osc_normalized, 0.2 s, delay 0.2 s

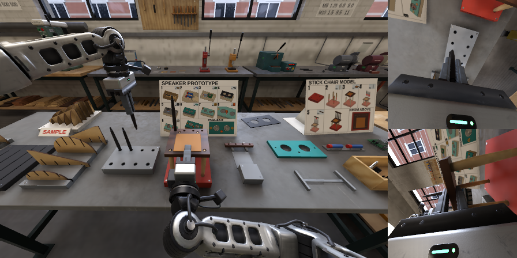R 422 19 993, 100 -1 1, 1 0 -100, 18. L 557 233 1072, 0 0 -100, -100 0 0, 11. Base. Head 0 35. Camera 128 0 1286, 82 0 -57, 0 -100 0

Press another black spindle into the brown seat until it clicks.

[0.000, 0.000, 0.000, 0.000, 0.000, 0.000, 0.99, -0.093, -0.163, 0.080, 0.000, 0.000, 0.000, 1.00, 0.000, 0.000, 0.000, 0.000, 0.000]
